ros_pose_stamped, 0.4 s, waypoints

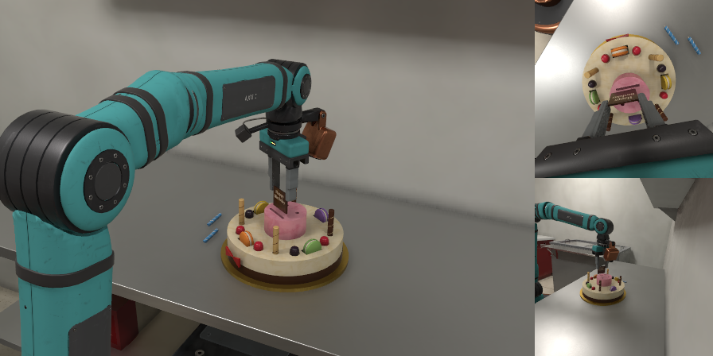R 693 -47 967, 0 0 -100, 57 82 0, 49. Camera -293 -430 1489, 83 35 -43, 39 -92 1
pose: {position: {x: 0.6934, y: -0.0473, z: 0.9673}, orientation: {x: 0.298, y: 0.954, z: -0.001, w: 0.001}}
gripper: {position: 0.0492}

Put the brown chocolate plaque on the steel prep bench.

pose: {position: {x: 0.6402, y: -0.1745, z: 0.9559}, orientation: {x: 0.281, y: 0.932, z: -0.067, w: 0.217}}
gripper: {position: 0.0424}
